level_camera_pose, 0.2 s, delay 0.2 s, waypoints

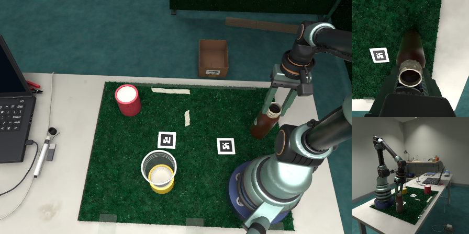R 268 619 331, -4 97 -24, 99 0 -16, 35. Camera 770, 0 89 45, 100 -1 0
R567655333496597476599500484035

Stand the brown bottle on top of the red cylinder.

R566645333496597476599500484026
